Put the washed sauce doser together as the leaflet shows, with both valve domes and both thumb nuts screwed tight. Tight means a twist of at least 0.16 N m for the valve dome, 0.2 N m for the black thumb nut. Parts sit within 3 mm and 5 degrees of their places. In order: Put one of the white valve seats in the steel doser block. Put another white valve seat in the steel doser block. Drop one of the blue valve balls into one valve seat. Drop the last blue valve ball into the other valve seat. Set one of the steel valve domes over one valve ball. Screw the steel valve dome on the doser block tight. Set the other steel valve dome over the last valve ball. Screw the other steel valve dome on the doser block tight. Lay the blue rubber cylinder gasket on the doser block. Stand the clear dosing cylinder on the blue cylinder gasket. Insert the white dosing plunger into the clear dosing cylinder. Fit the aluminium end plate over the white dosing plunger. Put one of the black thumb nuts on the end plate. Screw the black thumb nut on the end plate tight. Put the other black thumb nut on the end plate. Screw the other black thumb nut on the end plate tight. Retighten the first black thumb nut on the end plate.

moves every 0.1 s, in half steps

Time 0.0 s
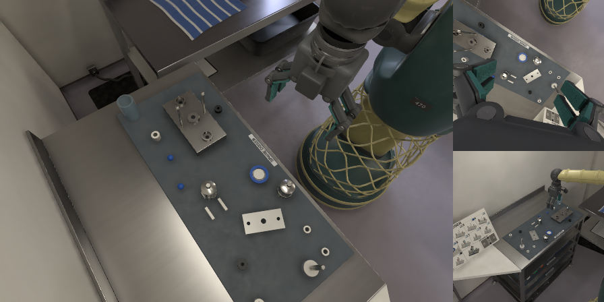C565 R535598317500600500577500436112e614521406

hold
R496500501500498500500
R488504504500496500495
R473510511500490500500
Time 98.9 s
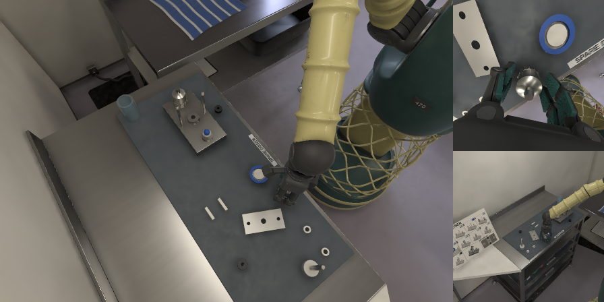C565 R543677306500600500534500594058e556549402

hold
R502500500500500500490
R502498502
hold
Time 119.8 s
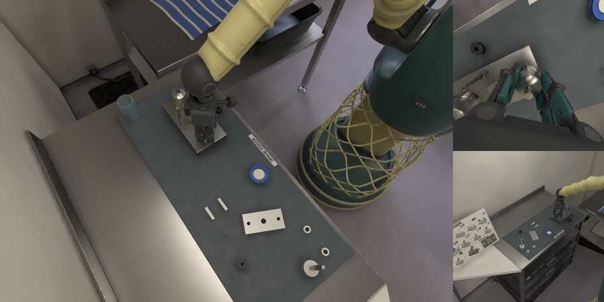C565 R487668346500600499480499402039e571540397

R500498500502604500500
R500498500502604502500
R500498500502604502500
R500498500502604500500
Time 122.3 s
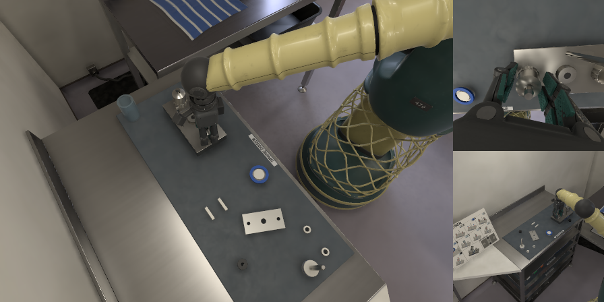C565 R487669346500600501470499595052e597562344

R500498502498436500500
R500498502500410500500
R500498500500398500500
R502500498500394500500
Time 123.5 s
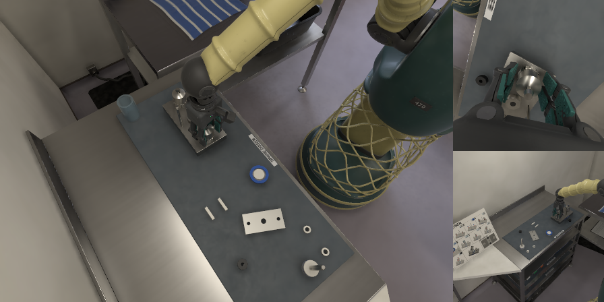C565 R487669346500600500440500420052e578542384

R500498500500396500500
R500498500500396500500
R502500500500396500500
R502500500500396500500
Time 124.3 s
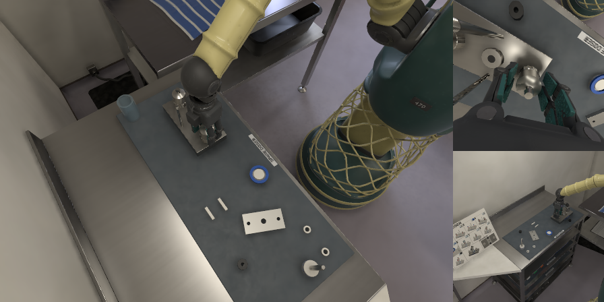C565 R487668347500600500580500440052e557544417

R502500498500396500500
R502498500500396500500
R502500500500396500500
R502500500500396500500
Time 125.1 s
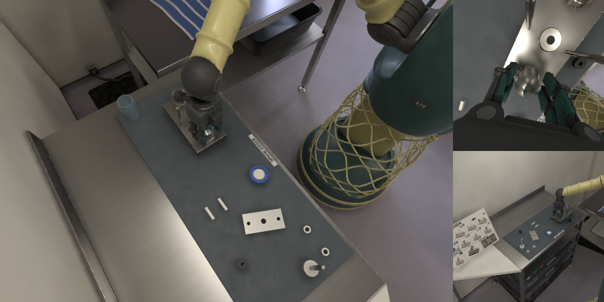C565 R487669347500600500559500581052e538560443

R502498498500396500500
R502498500500396500500
R502502500500396500500e467550536
R502500500500394500500
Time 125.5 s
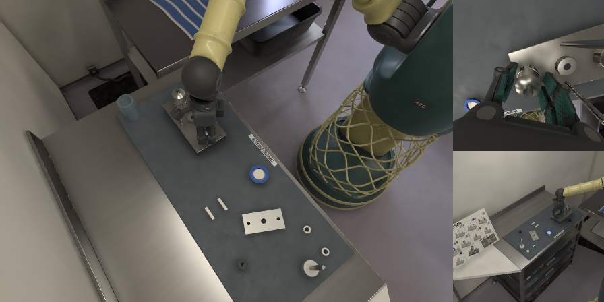C565 R487668346500600500485500599052e531570450

R500500500500394498500
R502498500500400498500
R502500500500424500500
R502500500500452500500
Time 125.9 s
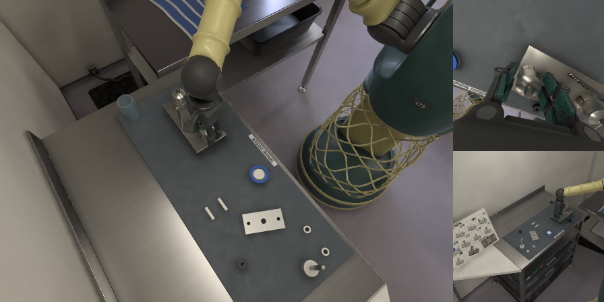C565 R487669347500600500424500566052e527577455

R502498498500476500500
R502498498
hold
hold
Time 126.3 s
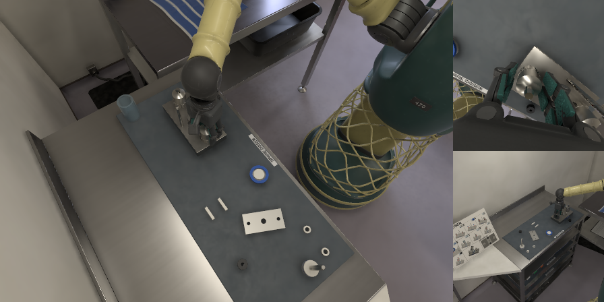C565 R487669346500600500418500557052e526578455

R500498500500500500483
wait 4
R502500500
hold
hold
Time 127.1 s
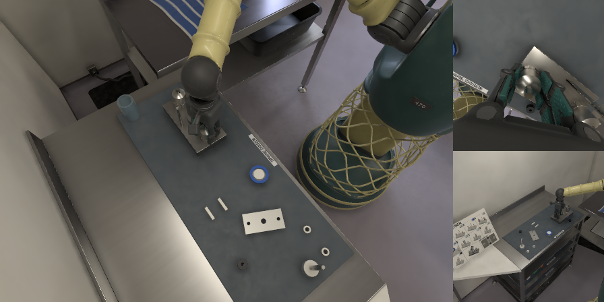C565 R487668346500600500418500557038e526578455

R502500500500516500500
R502502500500536500500e504494497
R502502500500564500500
R502502500500588500500
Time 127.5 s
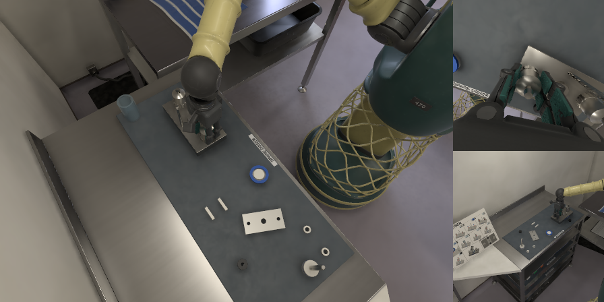C565 R487668346500600500436500576038e527576454

R502502500500600500500
R502500500500604500500e522462476
R502500500500604500500
R502500500500602500500
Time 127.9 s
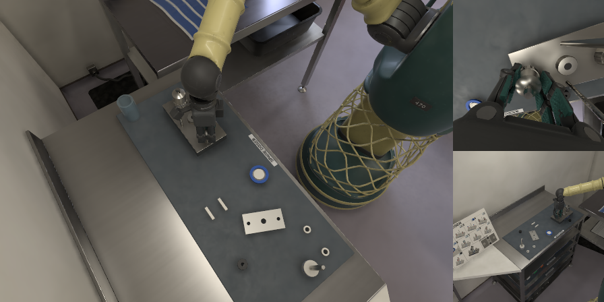C565 R487669346500600500506500600038e533568449

R500500500502602500500
R500500500502602500500e532458460
R500500500502602500500
R500500500502602500500
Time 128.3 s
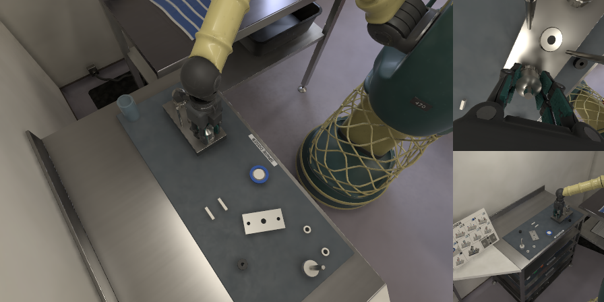C565 R487669346501600499573500568038e540558441

R500500500502602502500
R502500500502602502500e541458444
R502500500502602500500
R502500500502602500500
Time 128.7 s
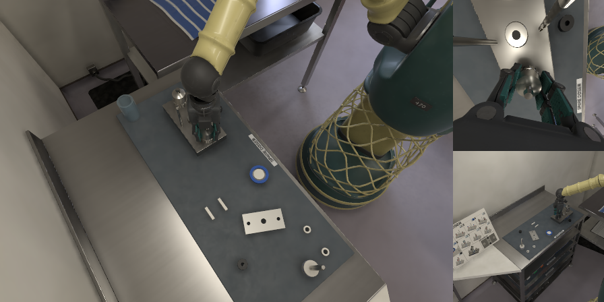C565 R487669346500600499600500507038e548550430

R502500500502602500500
R502500500502602500500
R500500500502602500500
R500500500502602500500
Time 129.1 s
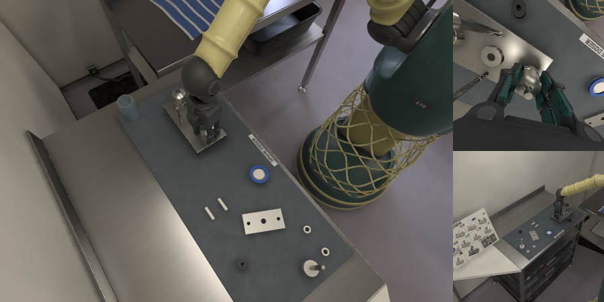C565 R487669346500600499570499429038e559543415

R500500500502600500500
R502500500502600500500e545490430
R502498500502602500500
R502498500502602500500
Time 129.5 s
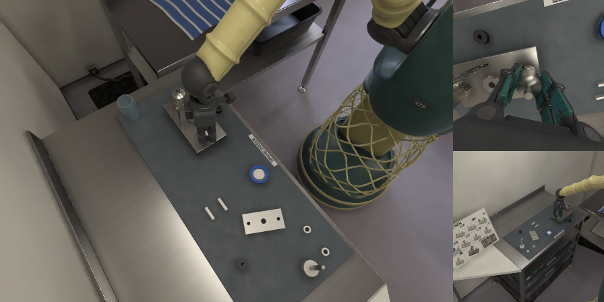C565 R487669346500600499502499400038e568541400

R502498500502602500500
R502498500502602502500
R502498500502602502500
R502498500502602500500
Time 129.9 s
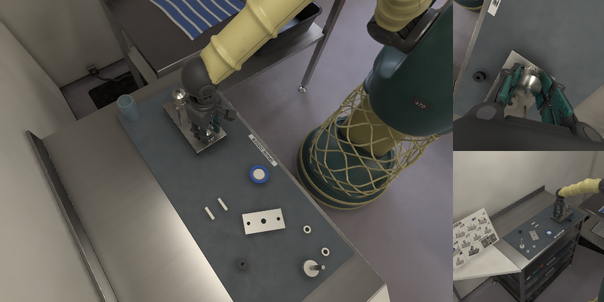C565 R487669346500600499439500421038e578542383

R502498500500602500500
R500498500500602500500
R502500500502602500505
R502500500502600500500
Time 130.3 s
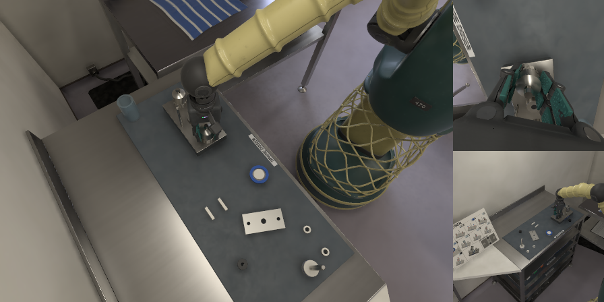C565 R487669346500600500400500493038e587547367

R502502500500576500500
R502502500500550500500
R502502502500526498500
hold
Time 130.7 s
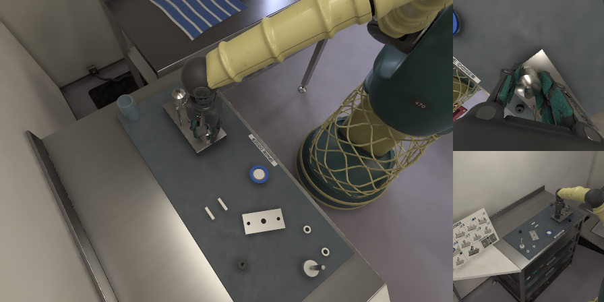C565 R487669346500600500406500534038e590551359

hold
hold
hold
R502502500500514500492
R502502500500534500500
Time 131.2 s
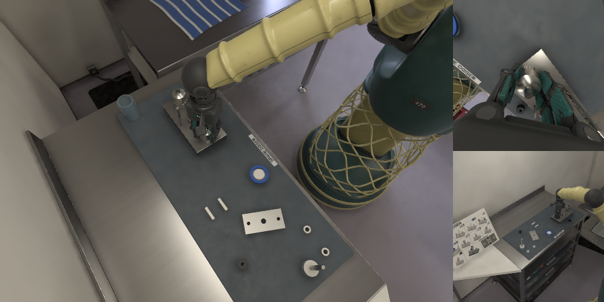C565 R487669346500600500407500535038e591552359

R502502500502556500500
R502502500502572500500
R500500500500566500500
R502500500500552500500
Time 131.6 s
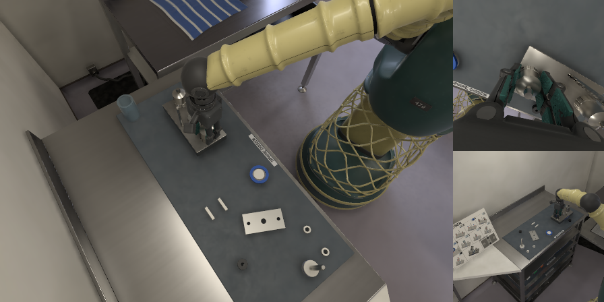C565 R487669346500600499432501573039e594556352

R500500502502528500500
hold
hold
R500500500500502500500
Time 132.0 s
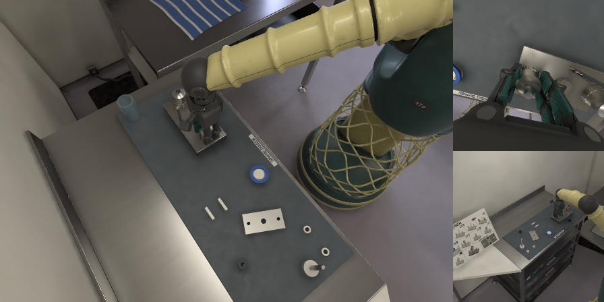C565 R487669346500600500441500580038e595558349

hold
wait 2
R502500500500512500500
R502500500500524500500
R502500500500530500500
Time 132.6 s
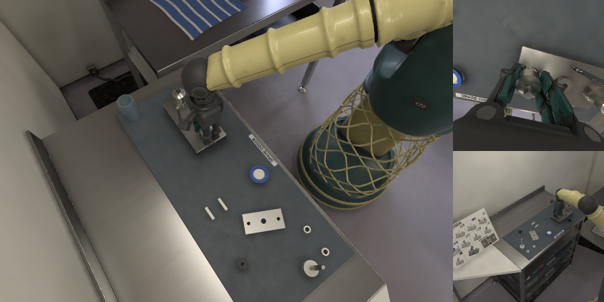C565 R487669346500600500447500585038e595559348

R500500500500530500500
R500500502500520500500
hold
hold
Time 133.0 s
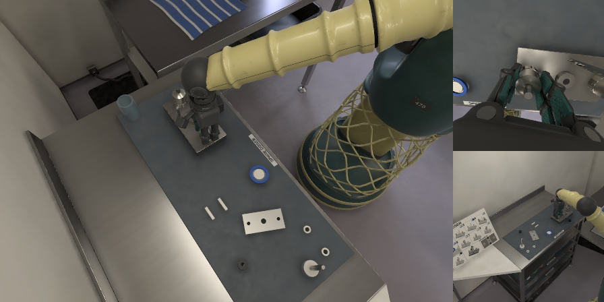C565 R487669346500600500458500591038e596560347

hold
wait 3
R502500500500504500518
hold
hold
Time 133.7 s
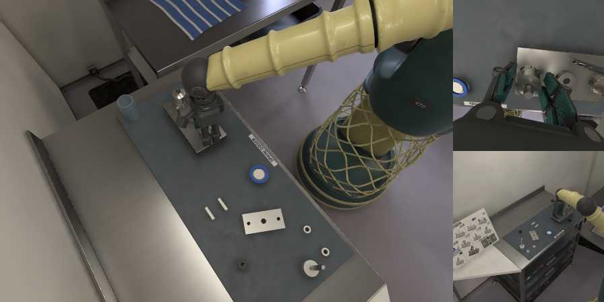C565 R487669347500600500459500591054e596560347

R500500500
hold
hold
hold
R502490500500498500500
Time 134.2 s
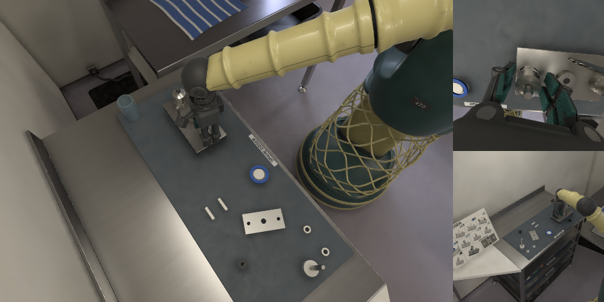C565 R487669347500600500459500591057e596561346

R502478500
R500460502500496500500
R502444502500492500500
R504430499500486500500
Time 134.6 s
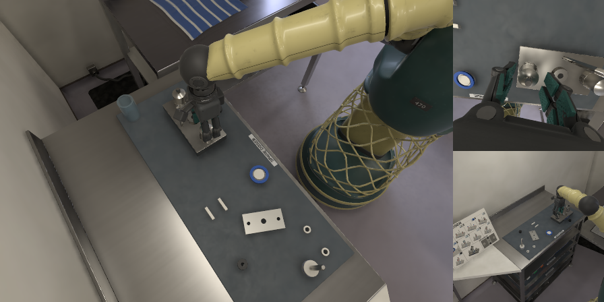C565 R487659347500600500455500589057e598557349

R508426497500482500503
R514444489500474500500
R525468480500468500500e519468527
R530490475500464500500e517468530
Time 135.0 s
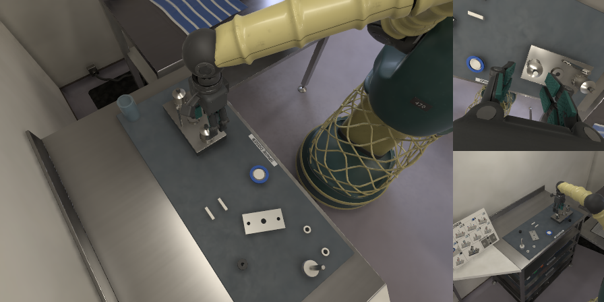C565 R491649343500600500437500578060e603551354

R533498476500464500500e512470533
R533502476500464500500e511472529
R533504476500462500503e509472531
R534506476500462500500e509476527
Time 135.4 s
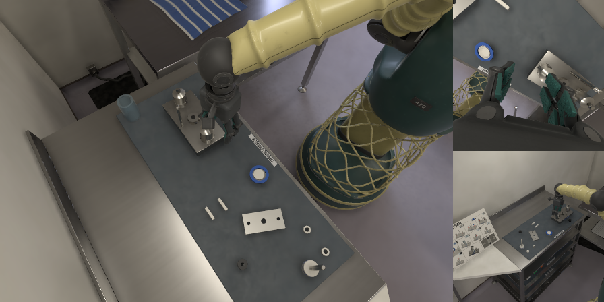C565 R498650339500600500418500557063e606544360

R534506476500464500500e512482520
R534506476500464498500
R534506474500464498500
R534506474500464500500
